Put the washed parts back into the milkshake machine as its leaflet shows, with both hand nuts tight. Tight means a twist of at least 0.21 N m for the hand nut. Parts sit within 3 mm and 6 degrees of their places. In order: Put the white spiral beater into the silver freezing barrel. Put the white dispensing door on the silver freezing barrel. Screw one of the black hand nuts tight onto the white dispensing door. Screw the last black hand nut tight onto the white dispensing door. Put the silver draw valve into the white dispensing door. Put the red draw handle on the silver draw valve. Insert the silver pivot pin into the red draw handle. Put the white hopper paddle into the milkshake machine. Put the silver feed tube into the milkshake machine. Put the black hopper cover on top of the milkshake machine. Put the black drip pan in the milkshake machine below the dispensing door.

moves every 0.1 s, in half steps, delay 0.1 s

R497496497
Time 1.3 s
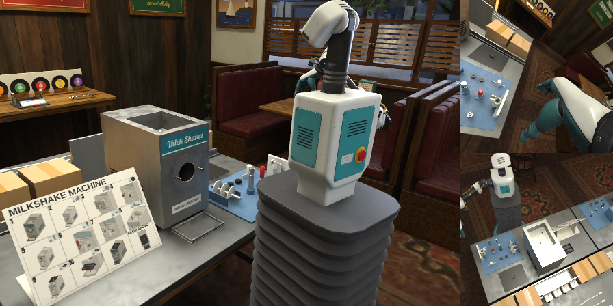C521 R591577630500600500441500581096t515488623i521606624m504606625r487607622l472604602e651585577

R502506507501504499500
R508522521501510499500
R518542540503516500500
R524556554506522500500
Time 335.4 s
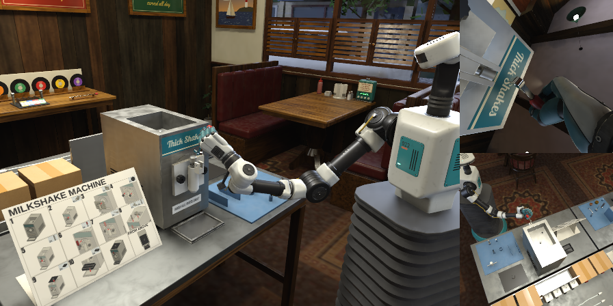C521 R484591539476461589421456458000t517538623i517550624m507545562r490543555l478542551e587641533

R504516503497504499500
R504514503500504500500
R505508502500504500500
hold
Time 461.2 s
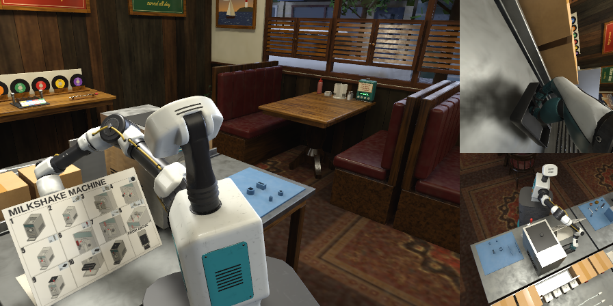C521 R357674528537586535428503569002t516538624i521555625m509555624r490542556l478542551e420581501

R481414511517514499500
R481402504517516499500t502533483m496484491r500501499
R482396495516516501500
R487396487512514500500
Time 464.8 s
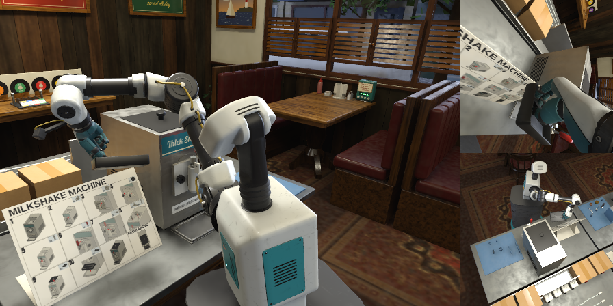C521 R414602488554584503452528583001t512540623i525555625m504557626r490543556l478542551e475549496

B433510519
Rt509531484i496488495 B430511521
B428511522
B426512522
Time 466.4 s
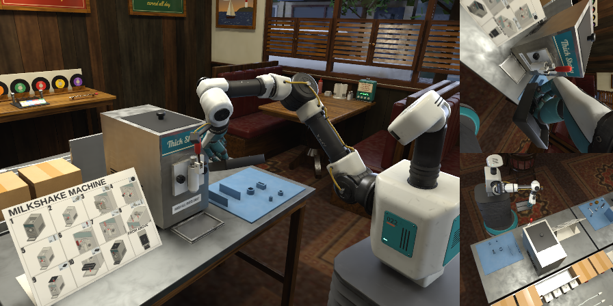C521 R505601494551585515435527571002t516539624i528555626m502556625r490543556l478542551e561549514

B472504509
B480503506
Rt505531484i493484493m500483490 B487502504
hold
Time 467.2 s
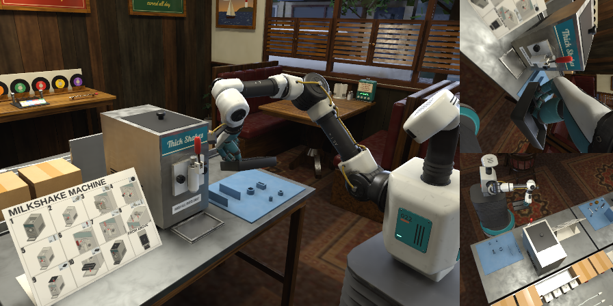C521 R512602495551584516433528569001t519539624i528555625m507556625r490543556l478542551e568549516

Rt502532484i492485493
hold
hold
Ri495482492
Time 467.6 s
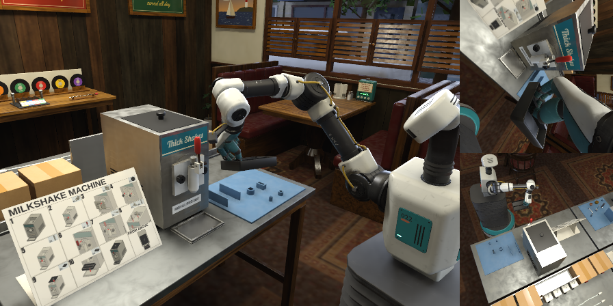C521 R512602495551584516433527569002t518539624i525556626m507555624r490543556l478542551e569549516

hold
hold
R494522502503500500500i493485493
R482548507505498503500
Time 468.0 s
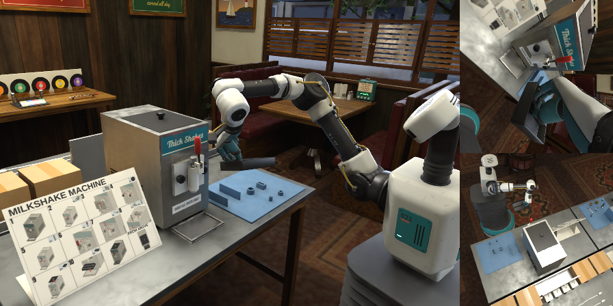C521 R512603495551584516433527569002t518538624i528554625m507555625r490543556l478542551e568549516

R473576511508498504500
R470584514509496505500
R468590515511496504500i494483492m498485491
R467592516511496507500
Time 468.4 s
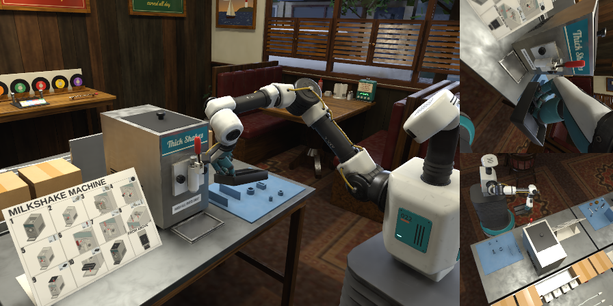C521 R505619498549584522431521569002t518538624i527555625m507555625r490543556l478542551e561555517

R468592518511496507500
R470592517509494505500i492486493
R471594515509494505500
R473596514508496507500
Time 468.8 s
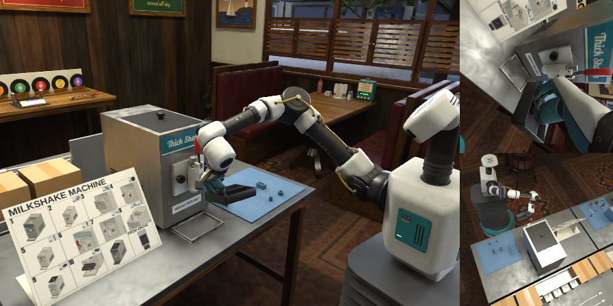C521 R498638501545584529428515568002t517538624i524556625m507555624r490543556l478542551e553561514

R478598515508496507500i496482492
R481600515507494505500
R477598519507494505500
R470592524505494506500t501533484i492486494m497483491
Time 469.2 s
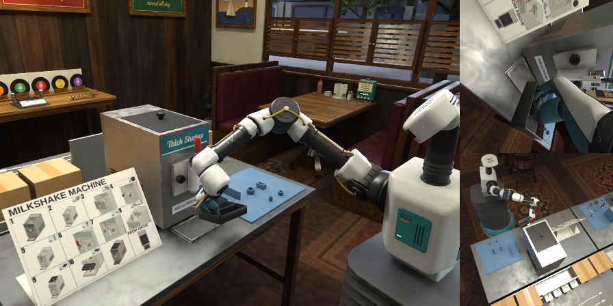C521 R493659505541584535426509566002t518537624i529552624m508556625r490543556l478542551e546569510

R467576529505494506500
R469562532504496505500
R465544536
R462530539503498503500t503533483m496483490
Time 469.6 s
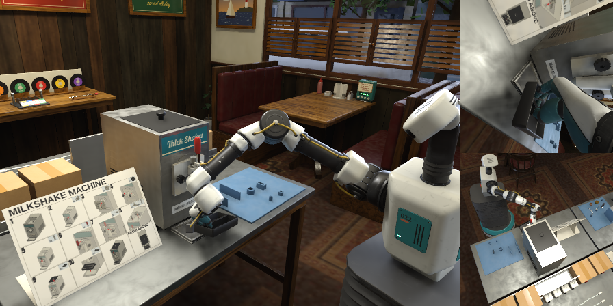C521 R486672511538584538424506565002t517538624i527554625m509556625r490543556l478542551e540577506

R457518539
R459512538
R457506539
R457504539
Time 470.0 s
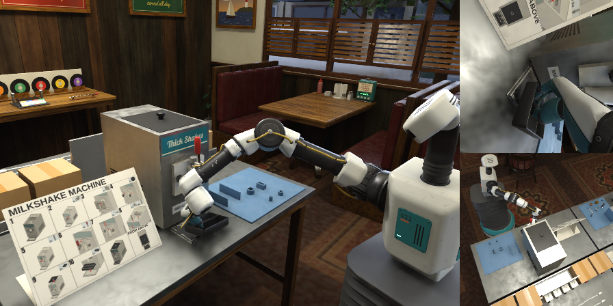C521 R477676518538584539424505564002t517538624i527554625m509556625r490543556l478542551e537583505

R463502537
R469502532
R484500518
hold
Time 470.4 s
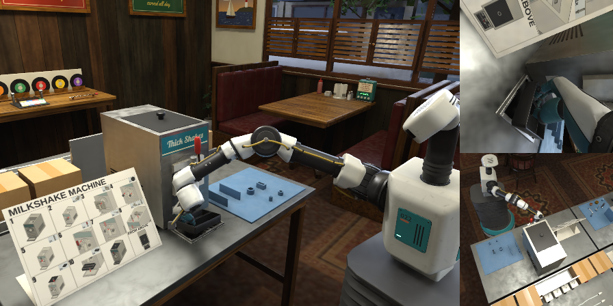C521 R470677525538584539424505564002t517538624i527554625m509555625r490543556l478542551e535588505

Rt504533483i493484492
hold
R503494500
hold
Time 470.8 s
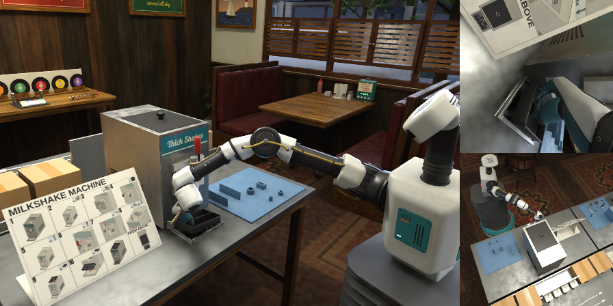C521 R470677525537584539423504564002t517538624i525554625m509555625r490543556l478542551e535588505

hold
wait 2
R503496500
R500496503500502500500
R500498503500504500500
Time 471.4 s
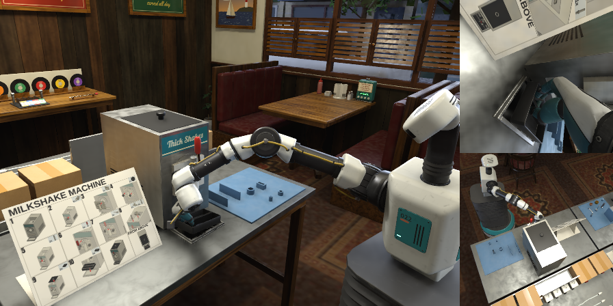C521 R470678525537584539424504565002t517538624i525554625m509555624r490543556l478542551e535588504

R500500503502504499500
R503504500
R503504500503502497500
R503506500505500496500
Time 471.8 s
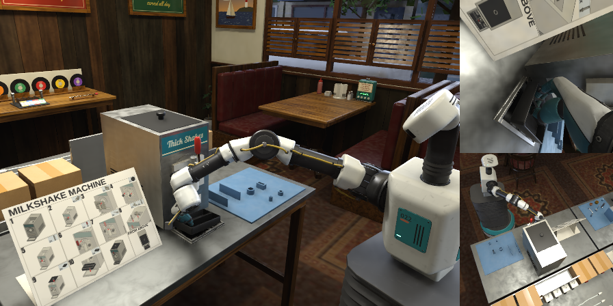C521 R469679525539584539425505566002t518538624i525555625m509555624r490543556l478542551e534590503

R503506500505500496500
R503506500503500497500
R502504499503500497500
R500502500504500499500
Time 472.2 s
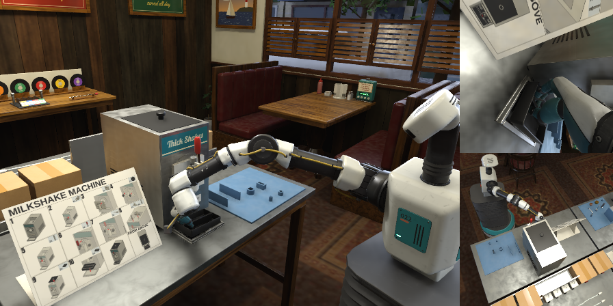C521 R469681525541582541425505566002t518538624i525555625m509554624r490543556l478542551e533593500

R500502500506500501500
R503502500505500503500
R502502499507498505500t502533483i495485493m496485492
R503496500499500498500
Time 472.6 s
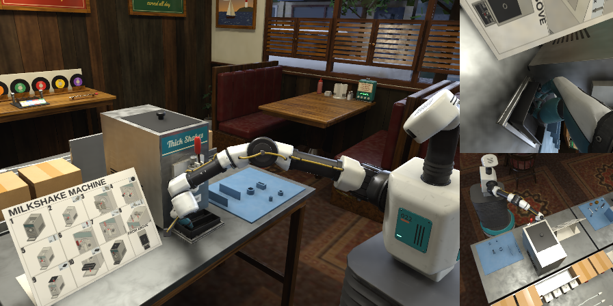C521 R469681525540581544425501566002t517538624i524554625m509554624r490543556l478542551e532594499

hold
hold
hold
hold
hold
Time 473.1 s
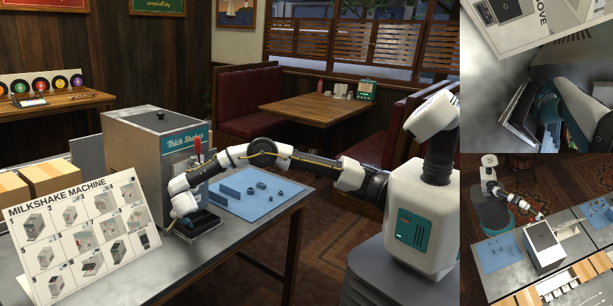C521 R469681525541581543425503566002t517538624i522555625m509554624r490543556l478542551e533594499

hold
R506494501
R507494502
R507494502500502500500
R507496502
R506498501
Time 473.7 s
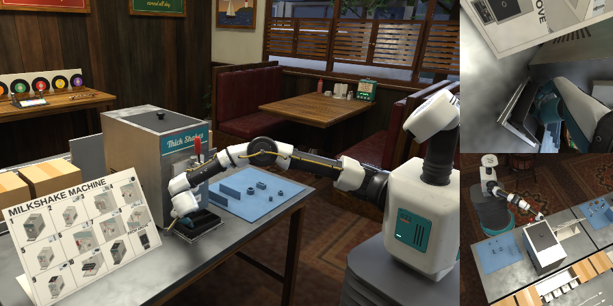C521 R469681526541581542426503567002t517538624i522555625m509554624r490543556l478542551e533593500

R506500501
R504502499
R504502499t503534483m496484491
R504502499
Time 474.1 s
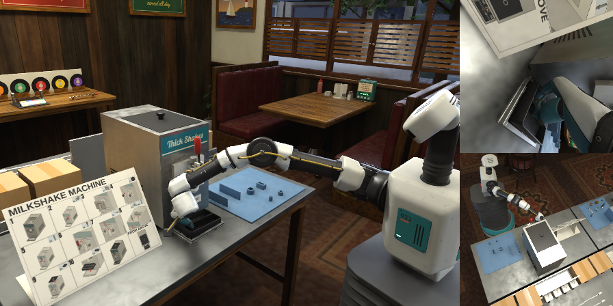C521 R469682526542581542426503567002t517538624i522555625m508554624r490543556l478542551e533594499

hold
R504500502t503534483i499484493m499486493
R504500502
Ri498485494m498486492
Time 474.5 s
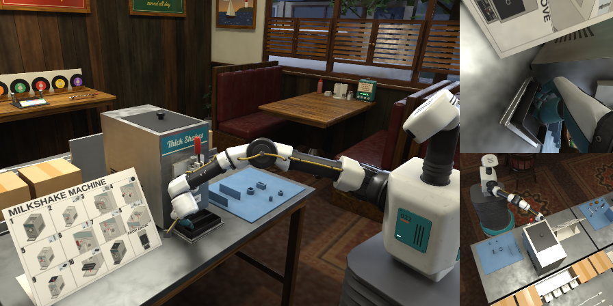C521 R469683526542580542426503567002t517537624i526554625m509554624r490543556l478542551e532595499

Rt501534483i496488495m495483490
hold
Rm497484491
hold
Rm499487493
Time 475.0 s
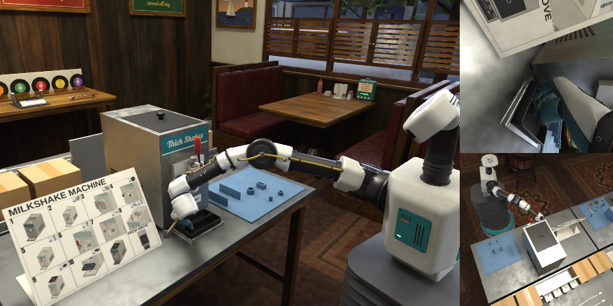C521 R469683526542580542426503567002t516538624i525555625m505554624r490543556l478542551e532595499

Rm501490495
Rm501488494
R504496499m499486493
hold
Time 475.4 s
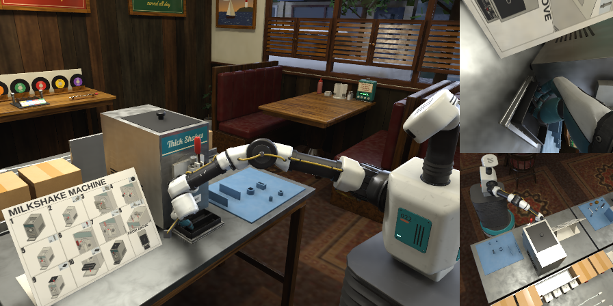C521 R469683526542580542426503567002t517538624i525555625m507555625r490543556l478542551e532595499

R505496496t501533483m497485491
Rm495483490
R506496495m496484491
Rm498486493
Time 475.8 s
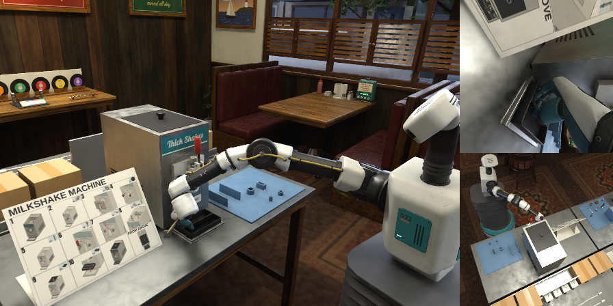C521 R469683525542580542426503567002t517538624i526555625m507555624r490543556l478542551e532595499

hold
hold
Rt501528487i496488495m502490495
Rt500512496i498495498m502495498
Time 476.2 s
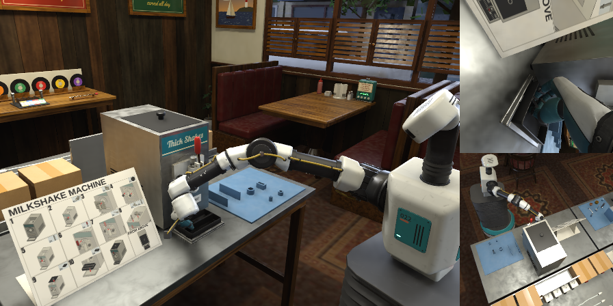C521 R470683525541580542426503567002t516538624i525555625m503555625r490543556l478542551e532594499

R504496499t500499500i500501500m501500500
Rt500497500i501502500m499502500
Rt500495500i501504500m499504500
Rt499487499i501511499m499514499r500499504l500499502
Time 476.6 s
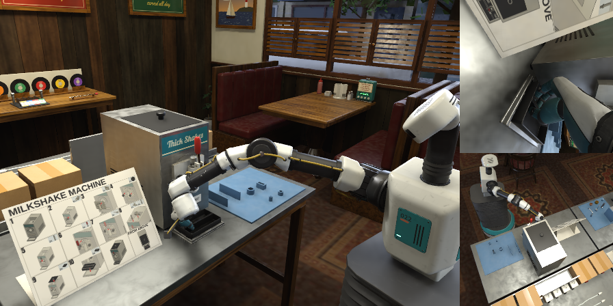C521 R470683525542580542426503567007t516536624i525558626m504558625r490543556l478542551e532595499

Rt499488500i499515499m501514500l500498505
Rt499492500i498514499m502508500r500498507l500499504
Ri498507500
Ri499499500r500501503l500500502
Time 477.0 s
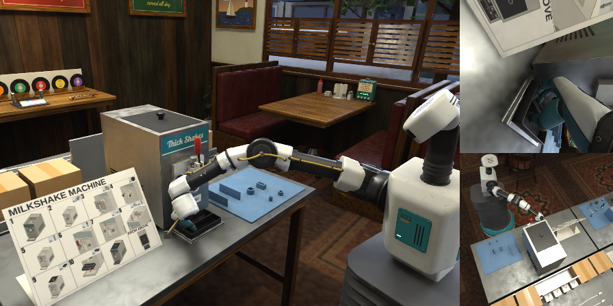C521 R470683525542581542426503567033t515524624i524573624m505570625r490541562l478540556e532595499

R504494499i500496501m501499500r500500502
R497478493t500501500r500500502
R487456484l501500502
R487442474i500499500r500499501
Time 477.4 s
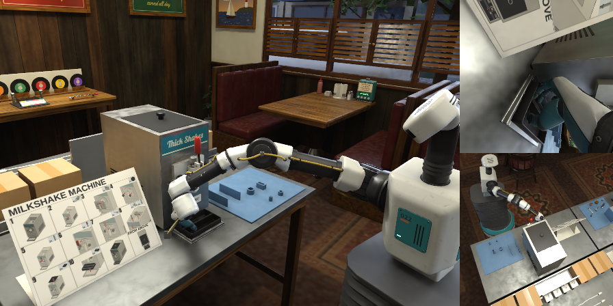C521 R469681524542581542426503567031t515524624i524570625m506569625r490541565l478540557e532593498

R496442470r500499501
R518454462l500499501
R538466454
R554472449
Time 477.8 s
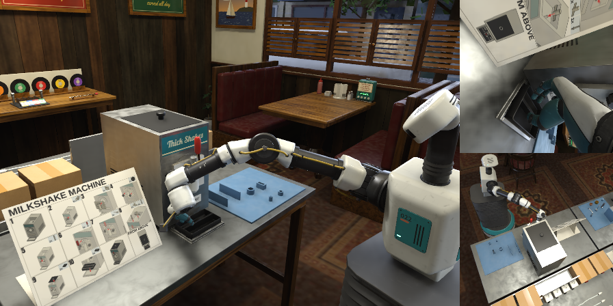C521 R469672518541581542426503567030t515524624i524570625m506569625r490540566l479539559e534586497

R555470448
R559464445500502500500
R562458443
R566454442
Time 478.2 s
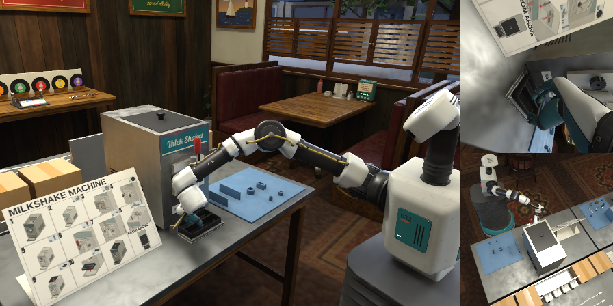C521 R480667508541581542426503567030t515524624i524570625m506569625r490540566l478539559e538576497

R566456442
R558460448
R544466459
R527478476
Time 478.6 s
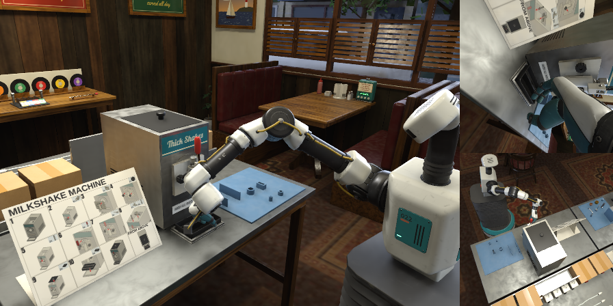C521 R491659498541581542426503567030t515524624i524570625m506569625r490540566l478539559e542568495

hold
R504496499
hold
hold
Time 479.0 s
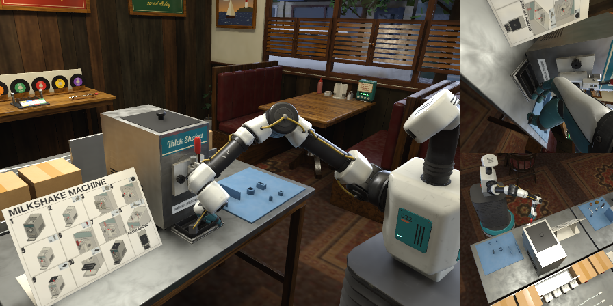C521 R493657496542581542426503567030t515524624i524570625m506569625r490540566l478539559e543567495

hold
hold
hold
hold
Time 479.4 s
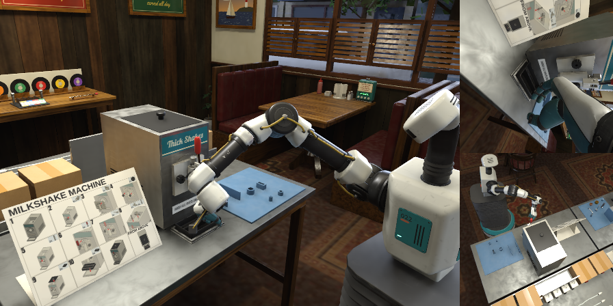C521 R494657496542581542426503567030t515524624i524570625m506569625r490540566l478539559e543567495

hold
hold
hold
hold
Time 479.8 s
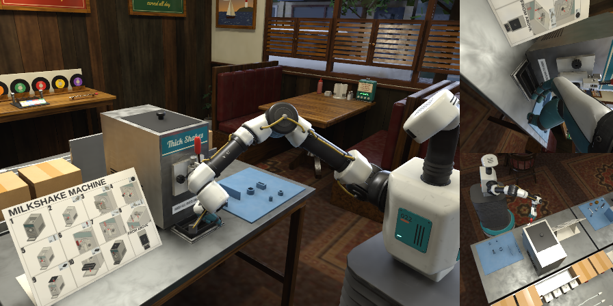C521 R493657496542581542426503567030t515524624i524570625m506569625r490540566l478539559e543567495

done
